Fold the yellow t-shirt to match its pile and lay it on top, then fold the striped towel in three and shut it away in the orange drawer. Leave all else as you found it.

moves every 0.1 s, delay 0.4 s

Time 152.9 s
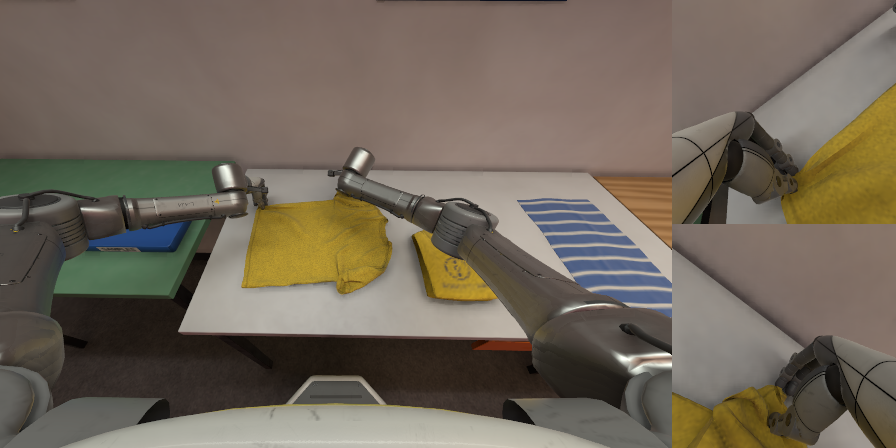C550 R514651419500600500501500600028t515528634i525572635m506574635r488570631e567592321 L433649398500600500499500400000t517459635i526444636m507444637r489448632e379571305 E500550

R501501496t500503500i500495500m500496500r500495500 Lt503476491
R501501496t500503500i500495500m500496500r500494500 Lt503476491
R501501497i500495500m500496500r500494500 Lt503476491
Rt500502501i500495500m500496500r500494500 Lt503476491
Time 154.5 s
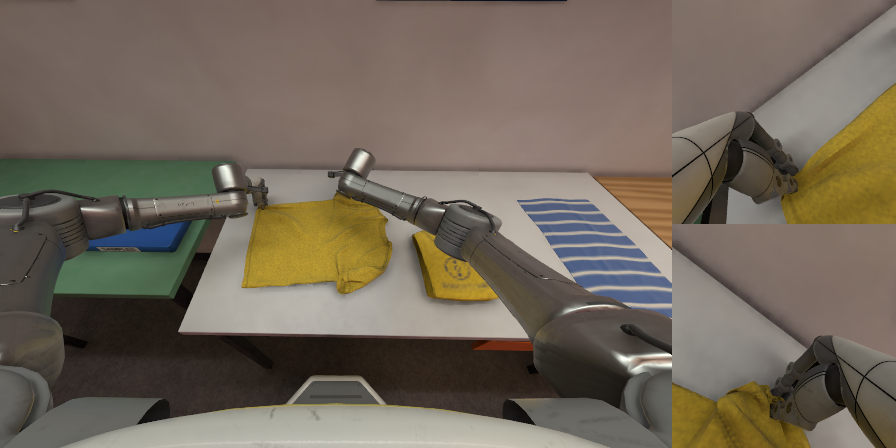C550 R514651417500600501501499600002t516538635i526557636m507556637r488552632e568593320 L433649398500600500499500400000t517459635i526444636m507444637r489448632e379571305 E500550

Rt503525491 Lt503476491
Rt503525490 Lt503476491
Rt503526490 Lt503476491
R501499498t503526490 L501498499t503476491
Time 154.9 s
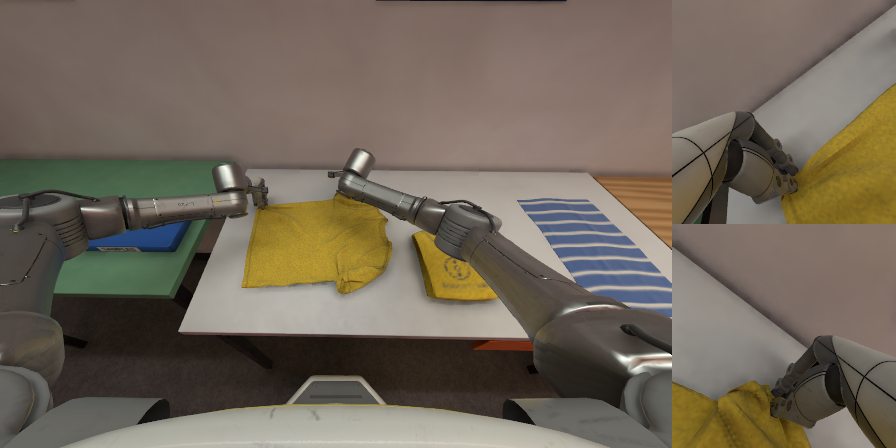C550 R514651417500600501501499600001t517540635i525557637m506558636r488552632e568593321 L433649398500600500499500400000t517459635i526444636m507444637r489448632e379571306 E500550

R501496498t503525490 L501497499t503476491
R501491497t503525490e502494503 L501495498t503476491
R502485495500500500500t503526490 L501493497t503476491
R502481494t503526490 L501492497t503476491
R501481492499500500500t503526490 L502493496t503476491
R501481490t503526490 L502493495t503476491
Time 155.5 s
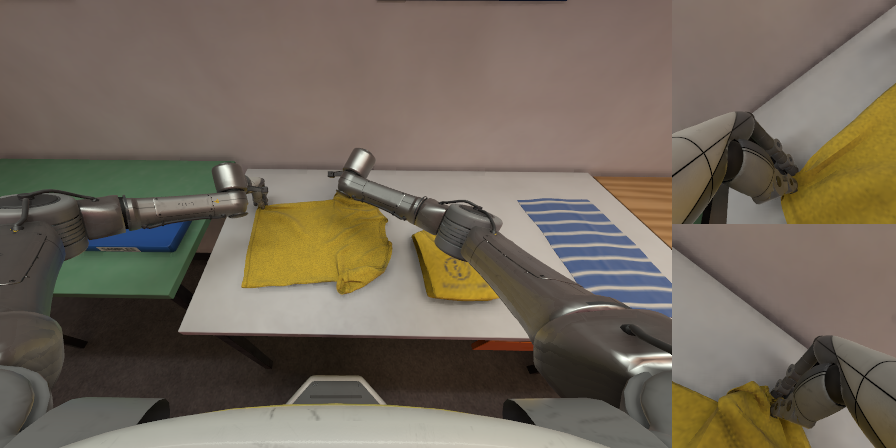C550 R514650417500600500501500600001t517540635i525557636m506558636r488552632e569593320 L433649398500600500499500400000t517459635i526444636m507444637r489448632e379571305 E500550

R502482488501500500500t503526490 L501493494t503476491
R502484486t503526490 L501493493501500500500t503476491
R502484484501500500500t503526490 L501493492502500500500t503476491
R502485482501500500500t503526490 L501494492t503476491
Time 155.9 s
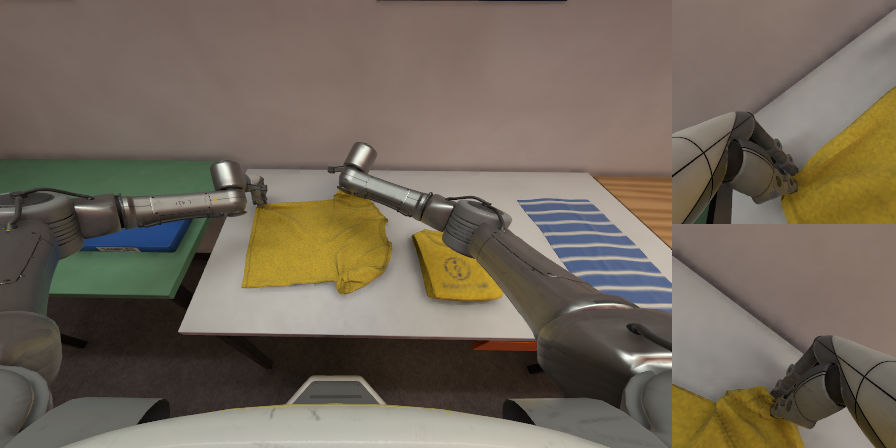C550 R514644415500600500501500600001t517540635i525556636m506558636r488552632e573590321 L433647397500600500499500400000t517459635i526444636m507444637r489448632e378569305 E500550

R502488482501500500500t503526490 L501495492502500500500t503476491
R502490481501500500500t503526490 L501496492t503476491
R502491481502500500500t503526490 L502497491502500500500t503476491
R503492480t503526490e512501496 L502497490502500501500t503476491
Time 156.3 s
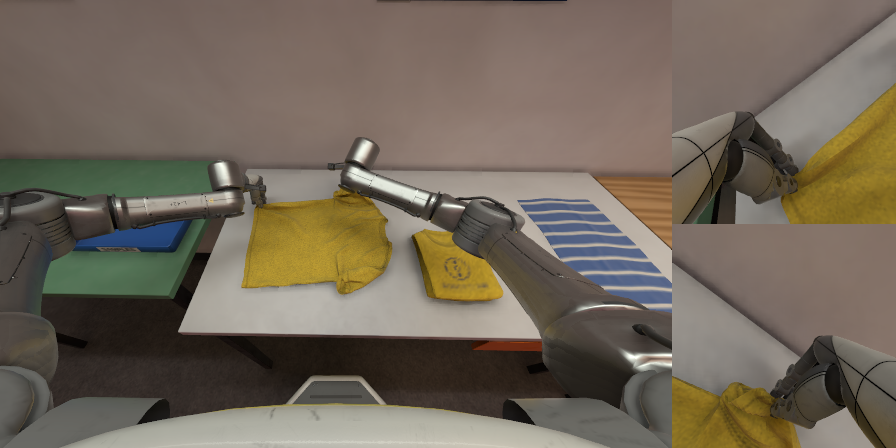C550 R514637410500600502501498600001t517540635i525556636m506558636r488552632e578590320 L433644394500600502499502400000t517459635i526444636m507444637r489448632e375568303 E500550

R502493479501500500500t503526490 L502497489502500500500t503476491
R502493479502500500500t503526490 L501497490502500500500t503476491
R502494478t503526490 L501497490502500500500t503476491e497499497
R503496478501500500500t503526490 L501498490t503476491
